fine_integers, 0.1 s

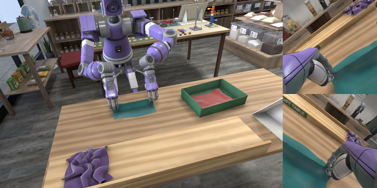R 654 -100 56, 4 0 -100, 100 0 4, 0, tips 16 43 123, 21 56 125, 4 55 124, -13 52 122. L 653 105 56, 4 0 -100, -100 0 -4, 0, tips 14 -43 122, 21 -56 125, 4 -55 124, -13 -51 122. Base. Camera 1446 -86 658, -81 14 -57, 22 97 -7
65439,-9982,5574,21995,21990,439,0,1558,4290,12250,2135,5609,12470,385,5458,12384,-1276,5179,12186,65269,10478,5557,-21995,22031,-473,0,1441,-4294,12247,2101,-5611,12468,425,-5520,12443,-1268,-5126,12171,0,0,0

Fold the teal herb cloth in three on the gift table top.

64369,-10028,6678,21813,21806,857,0,1650,4920,11992,2084,5034,12273,396,5380,12356,-1276,5172,12187,64408,10512,6661,-21796,21833,-855,0,1642,-4959,12020,2042,-4986,12244,377,-5416,12421,-1269,-5118,12172,-10,-4,0
